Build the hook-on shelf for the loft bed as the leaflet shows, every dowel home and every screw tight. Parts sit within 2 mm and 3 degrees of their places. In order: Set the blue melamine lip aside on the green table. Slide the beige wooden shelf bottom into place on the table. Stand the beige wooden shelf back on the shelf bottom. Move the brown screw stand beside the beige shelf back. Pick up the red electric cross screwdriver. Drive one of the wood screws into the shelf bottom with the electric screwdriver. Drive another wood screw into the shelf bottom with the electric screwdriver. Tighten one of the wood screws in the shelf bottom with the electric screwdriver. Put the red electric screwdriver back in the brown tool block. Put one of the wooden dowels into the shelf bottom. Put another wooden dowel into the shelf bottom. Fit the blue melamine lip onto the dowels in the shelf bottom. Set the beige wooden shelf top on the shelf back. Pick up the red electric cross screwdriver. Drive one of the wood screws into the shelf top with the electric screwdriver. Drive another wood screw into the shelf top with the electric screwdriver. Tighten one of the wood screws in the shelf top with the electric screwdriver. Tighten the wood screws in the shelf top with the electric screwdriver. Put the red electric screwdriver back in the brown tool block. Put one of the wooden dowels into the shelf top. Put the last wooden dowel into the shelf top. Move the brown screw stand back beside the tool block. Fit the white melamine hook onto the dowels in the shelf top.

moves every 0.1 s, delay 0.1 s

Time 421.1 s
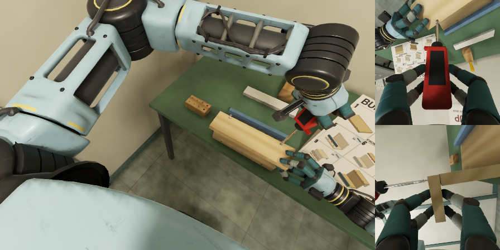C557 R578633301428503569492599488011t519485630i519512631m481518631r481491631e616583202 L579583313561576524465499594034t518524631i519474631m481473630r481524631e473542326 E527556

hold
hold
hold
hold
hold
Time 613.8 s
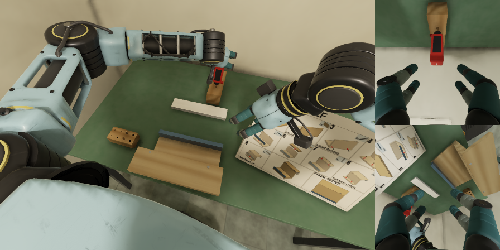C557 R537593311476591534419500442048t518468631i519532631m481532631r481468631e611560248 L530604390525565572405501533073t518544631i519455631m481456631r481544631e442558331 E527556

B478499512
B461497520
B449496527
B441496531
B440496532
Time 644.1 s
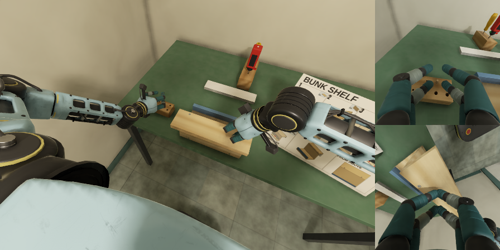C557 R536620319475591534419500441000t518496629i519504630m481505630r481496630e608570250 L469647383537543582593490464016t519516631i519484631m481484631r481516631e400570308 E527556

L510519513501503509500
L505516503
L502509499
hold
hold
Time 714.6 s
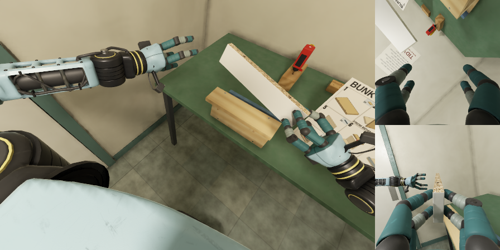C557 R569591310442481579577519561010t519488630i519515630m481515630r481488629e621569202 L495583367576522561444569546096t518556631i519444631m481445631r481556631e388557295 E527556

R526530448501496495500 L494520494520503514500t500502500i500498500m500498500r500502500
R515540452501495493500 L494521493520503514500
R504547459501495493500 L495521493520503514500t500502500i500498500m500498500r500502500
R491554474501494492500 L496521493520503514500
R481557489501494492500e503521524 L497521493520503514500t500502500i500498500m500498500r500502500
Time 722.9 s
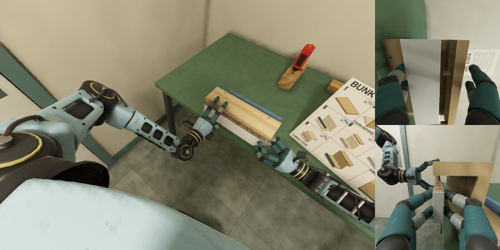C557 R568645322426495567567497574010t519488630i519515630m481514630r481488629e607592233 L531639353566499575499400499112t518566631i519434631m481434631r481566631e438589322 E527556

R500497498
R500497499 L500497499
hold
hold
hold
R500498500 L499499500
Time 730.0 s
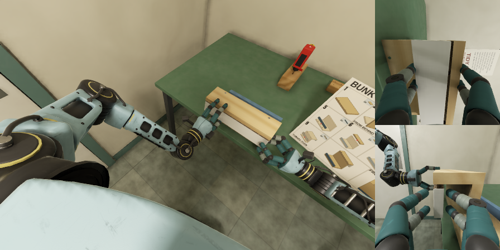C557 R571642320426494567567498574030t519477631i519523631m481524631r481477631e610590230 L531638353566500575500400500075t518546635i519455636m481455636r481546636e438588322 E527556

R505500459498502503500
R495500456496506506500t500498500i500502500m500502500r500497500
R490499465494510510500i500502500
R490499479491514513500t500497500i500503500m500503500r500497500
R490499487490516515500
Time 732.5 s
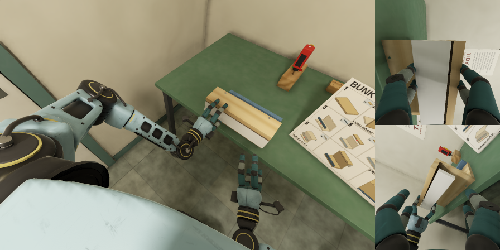C557 R553641299530497596541591490106t519439631i519561631m481561631r481440631e595611204 L531639353566500575500400500074t518546635i519455636m481455636r481546636e438589323 E527556

R492498522506518517500t500496500i500504500m500504500r500496500
R494498527507518517500t500499500r500498500
R497498532508518516500
R498498538508517516500
R500498540508516514500
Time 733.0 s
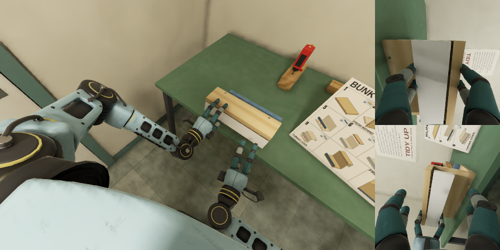C557 R552640310554498584516599493112t519434631i519566631m481566631r481434631e579620213 L532639353566500575500400500074t518546635i519455636m481455636r481546636e438589323 E527556

R501498537507513512500e467503535
R502497527505510508500
R502498515502505505500
hold
hold
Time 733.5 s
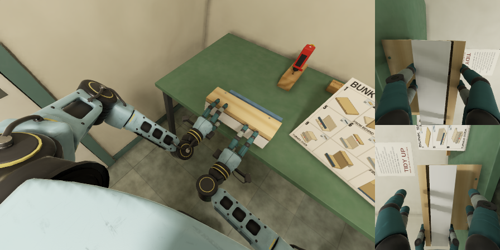C557 R552639322567500574501600500112t519434631i519566631m481566631r481434631e566622226 L532638353566500575500400500074t518546635i519455636m481455636r481546636e438589322 E527556

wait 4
R501500499
hold
hold
R503500501t500503501i500496501m500496501r500504501
R506500504t500509503i500486504m500486504r500514504
R511499508t500506502i500491503m500491503r500509503
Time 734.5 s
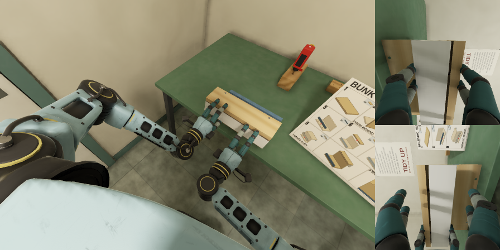C557 R553639322567500575501600499112t519435631i519565631m481566631r481434631e566622226 L532638353566500575500400500074t518546635i519455636m481455636r481546636e438589322 E527556

R514498511t500517503i500474504m500473504r500527504
R516497513t500499498i500503497m500502497r500498497
R516497513t500497497i500507496
R513498511t500495497i500510496m500510496r500490496
R510499509t500508501i500490501m500490501r500510501 Lt500466496m500554487r500440483
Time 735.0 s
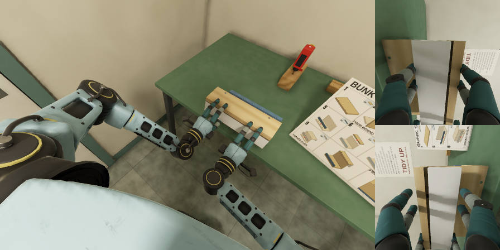C557 R558639327567500574501600499094t519443632i519554633m481553633r481447633e567621228 L532638353566500575500400500074t518546635i519455636m481455636r481546636e438589322 E527556

Rt500501500i500501500m500501500r500499500
Rt500510501i500485501m500485501r500515501
Rt500496499i500506498m500506498r500494498
Rt500499499i500502498m500502498r500498498
Rt500501500i500498500m500498500r500502500
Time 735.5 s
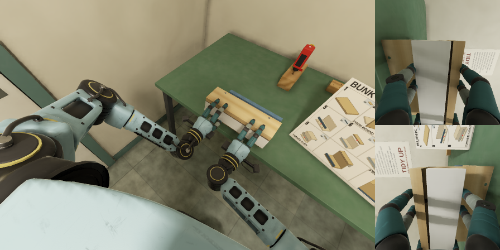C557 R560639329567500575501600499088t519447632i519552632m481551632r481449632e568620229 L531638353566499575500400500074t518545635i519455636m481455636r481545636e438588322 E527556

Rt500513501i500482501m500482501r500518501
Rt500499500i500501500m500501500r500499500
Rt500502500i500493500m500493500r500506500
Rt500508500i500483500m500483500r500517500
Rt500520499i500468497m500469497r500531497
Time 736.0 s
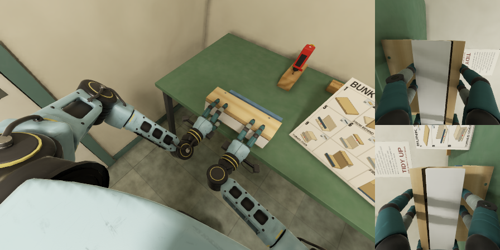C557 R560639329567500575501600499083t519450632i519549632m481549632r481451632e568620229 L532638353566499575499400500073t518545635i519455636m481455636r481545636e438588322 E527556

Rt500531496i500451489m500451489r500549488
R500499499t500532495i500450486m500450486r500552485
R500499499t500527497i500457490m500457490r500545490
Rt500523498i500463493m500462492r500541492
R500498499t500522498m500463492r500540492 L501500500
hold
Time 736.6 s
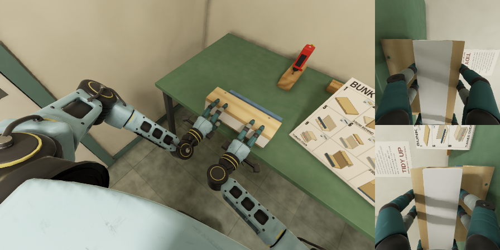C557 R561638329567500575501600499071t519456632i519543632m481543632r481455632e568620229 L532638353566499575499400500070t519544635i519458636m481458636r481544636e438588323 E527556

Rt500534494i500448483m500448483r500555482 L500499500
R499498499t500537493i500444480m500444480r500558479
Rt500537492i500443479m500443478r500559478
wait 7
Rt500519499i500468495m500468495r500533495
Rt500499500i500499500m500499500r500499500 Lt500476499i500540493m500539493r500455491
R499499499t500498500i500502500m500502500r500498500 Lt500492501i500514500m500514500r500484500
Rt500496500i500503500m500503500r500496500 L501500500t500501500i500499500m500499500r500501500
Rt500488500i500510500m500510500r500489500 Lt500503501i500497501m500497501r500503501
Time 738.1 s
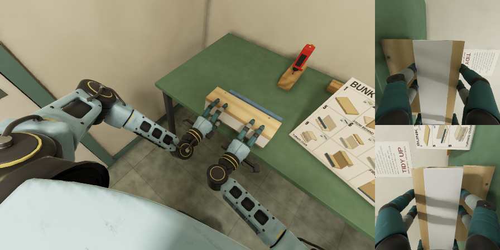C557 R560638329567500575501600499076t519454632i519546632m481546632r481454632e568620228 L531638353566500575499400500072t519545635i519457636m481457636r481544636e437588322 E527556

R500500499t500479499i500521498m500521498r500480499 Lt500505501i500497501m500496501r500503501
Rt500483499i500518498m500519498r500483499 Lt500513499i500488499m500487499r500511499
Ri500511499m500511499 Lt500515497i500485497m500485497r500515497
Rt500498500 L500499498t500512497i500485496m500486496r500514496
Lt500507497i500489496m500490496r500510496
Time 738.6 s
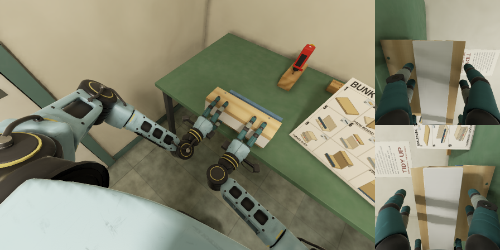C557 R560638329567500575501600499112t519433631i519566631m481566631r481435632e568620228 L532638353566499575499400500100t519560634i519444635m481443635r481557635e438588322 E527556

Lt500504498r500506497
Li500496498m500496498
Lr500502499
R500499498 L499499498
R496499493e501499500 L495499494
R491500487 L489499488
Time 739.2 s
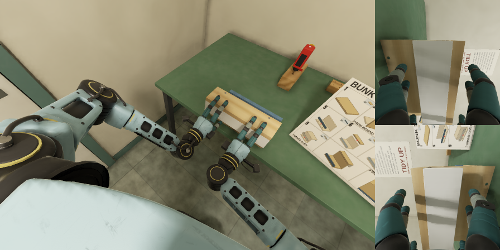C557 R560638329567500575501600499112t519433631i519566631m481566631r481434631e568620228 L532638353566499575500400499112t519565631i519435632m481435631r481565631e438588322 E527556

R483500476 L480499480i500499500e487497499
R478500465 L470499473
R476499454 L459499469
R477498448e500505472 L452499469
R481499450 L453499473
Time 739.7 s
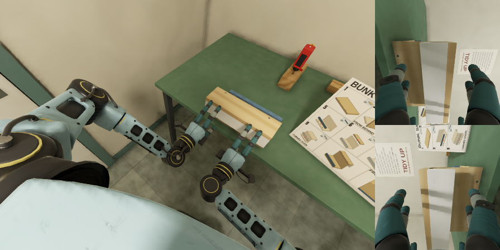C557 R553638319566501575501600499112t519433631i519566631m481566631r481434631e567622222 L522638345566500575500400500112t519566631i519434631m481434631r481566631e431587321 E527556

R486499457 L461499479
R492499472 L476499487
hold
R500500495
hold
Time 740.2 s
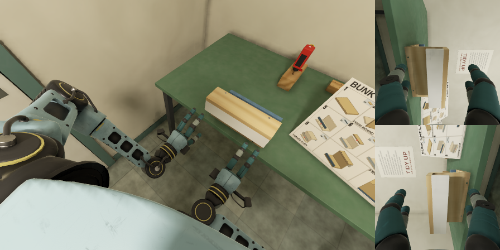C557 R548638304566500575501600499112t519434631i519566631m481566631r481434631e568623214 L508638338566500575500400500112t519566631i519434631m481434631r481566631e421585319 E527556

L500499499
hold
hold
hold
hold
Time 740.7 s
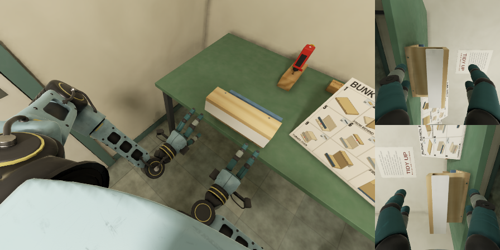C557 R548638303567500575501600499112t519434631i519566631m481566631r481434631e568623214 L508638338566499575500400499112t519566631i519434631m481434631r481566631e421585318 E527556

hold
hold
hold
hold
hold
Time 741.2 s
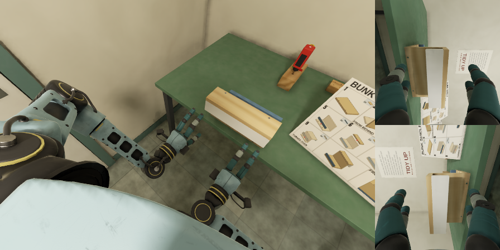C557 R548638303567500575501600499112t519434631i519566631m481566631r481434631e568623214 L508638338566499575500400499112t519566631i519434631m481434631r481566631e421585318 E527556

hold
hold
hold
hold
hold
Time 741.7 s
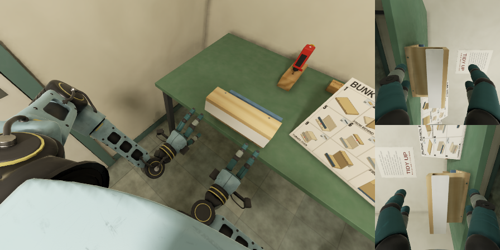C557 R548638303567500575501600499112t519434631i519566631m481566631r481434631e568623214 L508638338566499575500400499112t519566631i519434631m481434631r481566631e421585318 E527556

done
